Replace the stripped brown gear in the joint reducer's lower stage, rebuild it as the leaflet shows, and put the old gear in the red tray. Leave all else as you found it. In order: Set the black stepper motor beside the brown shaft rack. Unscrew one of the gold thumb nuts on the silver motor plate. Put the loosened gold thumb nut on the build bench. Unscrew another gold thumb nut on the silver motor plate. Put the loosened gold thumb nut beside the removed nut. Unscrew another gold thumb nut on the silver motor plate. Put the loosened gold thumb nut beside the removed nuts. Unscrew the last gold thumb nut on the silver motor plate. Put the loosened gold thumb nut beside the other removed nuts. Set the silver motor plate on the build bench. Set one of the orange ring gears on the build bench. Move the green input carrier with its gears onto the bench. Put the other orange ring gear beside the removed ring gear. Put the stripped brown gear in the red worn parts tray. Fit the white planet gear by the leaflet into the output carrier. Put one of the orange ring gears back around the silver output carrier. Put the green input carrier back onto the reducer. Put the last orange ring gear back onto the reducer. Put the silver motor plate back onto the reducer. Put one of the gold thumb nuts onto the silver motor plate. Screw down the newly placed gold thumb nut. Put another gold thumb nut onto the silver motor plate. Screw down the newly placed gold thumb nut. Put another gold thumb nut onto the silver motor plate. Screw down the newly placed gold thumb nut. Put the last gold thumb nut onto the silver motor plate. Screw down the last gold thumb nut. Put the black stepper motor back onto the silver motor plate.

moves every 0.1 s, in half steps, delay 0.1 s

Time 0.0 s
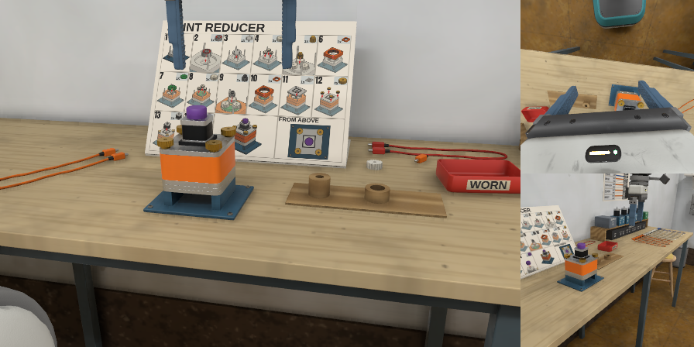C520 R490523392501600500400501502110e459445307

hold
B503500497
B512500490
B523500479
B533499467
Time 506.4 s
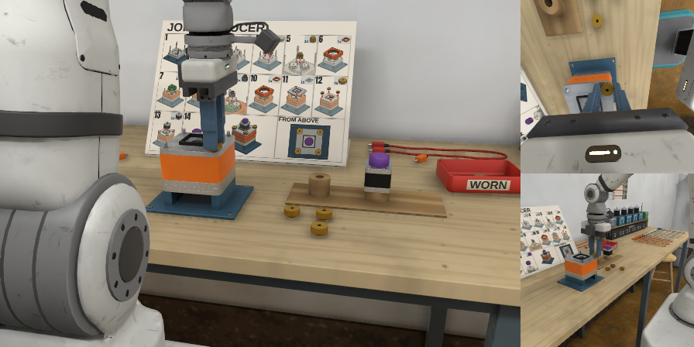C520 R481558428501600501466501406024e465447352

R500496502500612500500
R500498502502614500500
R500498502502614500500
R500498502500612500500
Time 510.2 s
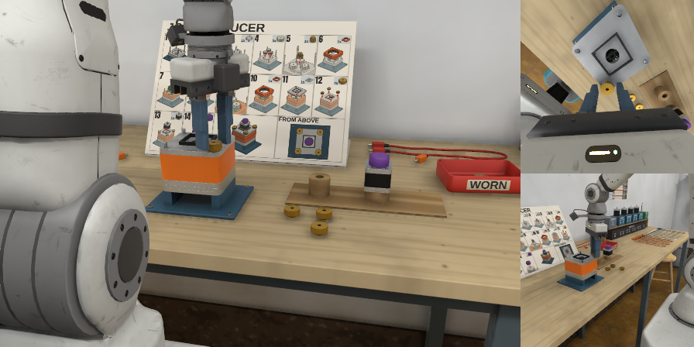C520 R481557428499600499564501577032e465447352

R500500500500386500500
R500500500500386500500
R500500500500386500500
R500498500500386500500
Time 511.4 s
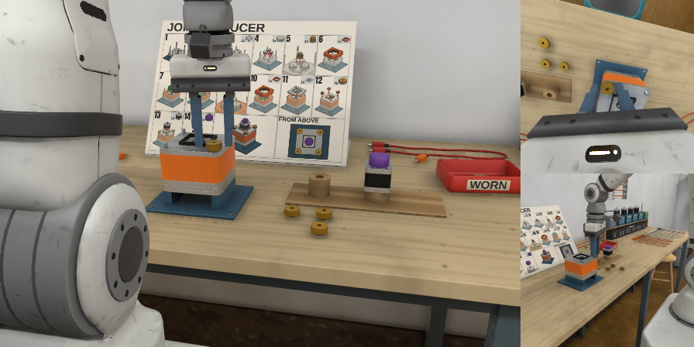C520 R480557428501600500401501485032e465447352

R500500500500388500500
R500498500500398500500
R498498500500412500500
R498498500500446500500
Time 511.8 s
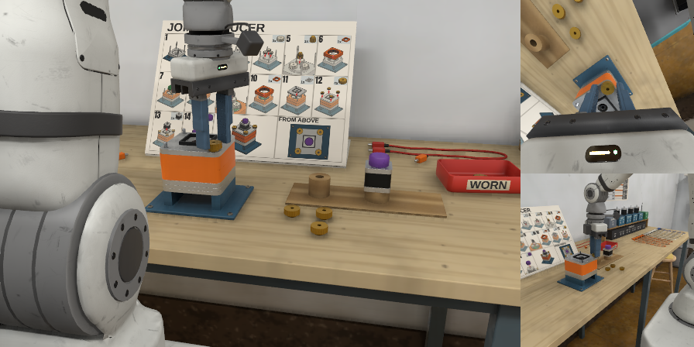C520 R480557428501600500438501422032e465447352

R500500500
hold
hold
hold
hold
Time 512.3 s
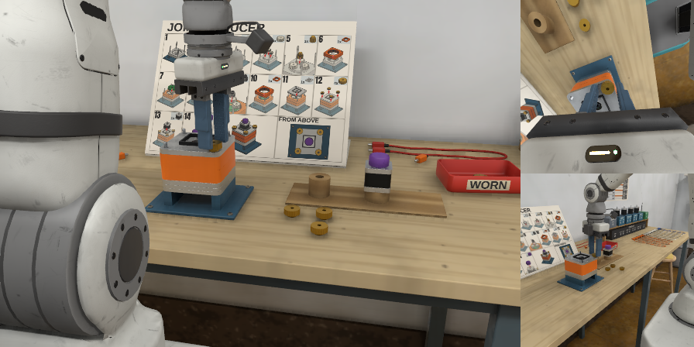C520 R480557428501600501451501413032e465447352

hold
hold
R500502500
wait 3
R500498498500500500494
hold
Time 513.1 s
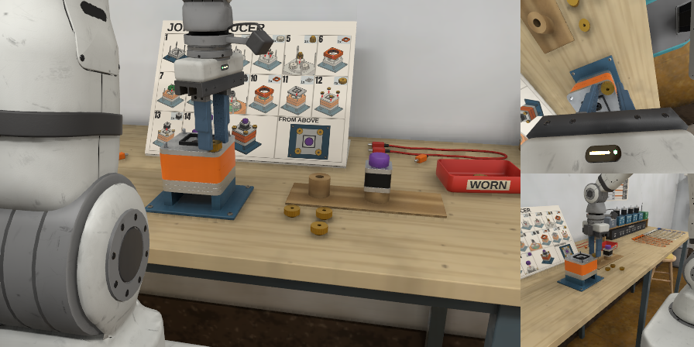C520 R480557428501600501451501413032e465447352

R500500500500500500494
R500500500500500500494
hold
R500500500500500500494
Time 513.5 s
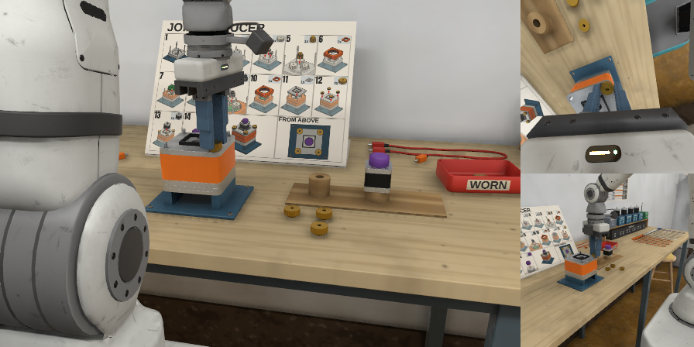C520 R480557428501600500451501413024e465447352

hold
R500500500500500500494
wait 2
R500500500500510500500
R500500500500522500500
R500500500500528500500
R500498500500528500500
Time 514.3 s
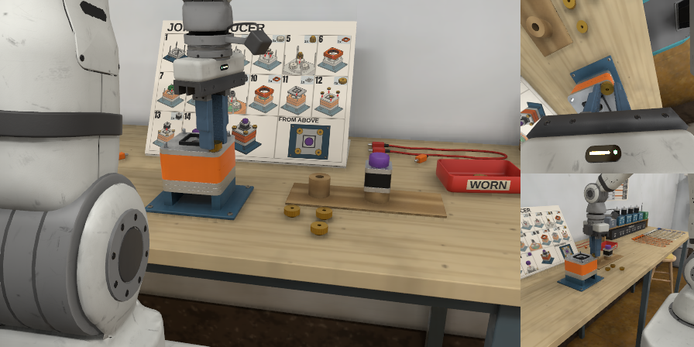C520 R480557428501600500445501416023e465447352

R500498500500528500500
R500498500500528500500
R500500500500528500500
R500500500500528500500
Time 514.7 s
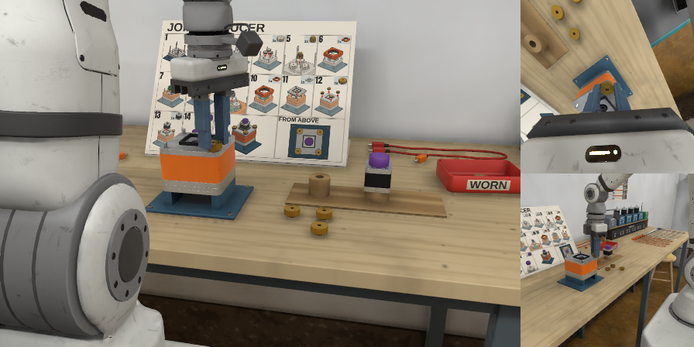C520 R480557428501600500430501429023e465447352

R500498500500528500500
R500498500500528500500
R500498500500528500500
R500500502500528500500
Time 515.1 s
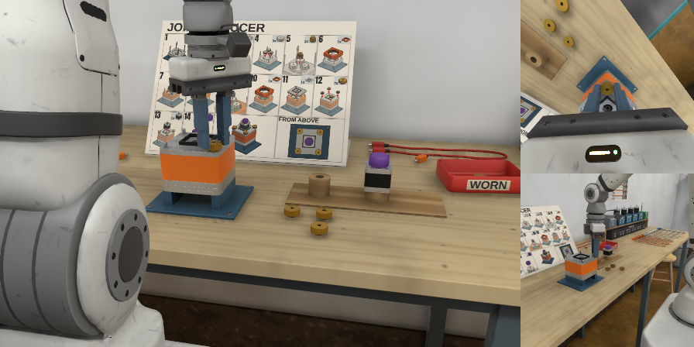C520 R480557428501600500417501444023e465447352

R500500500500528500500
R500500500500528498500
R500500500500530498500
R500500500500528500500
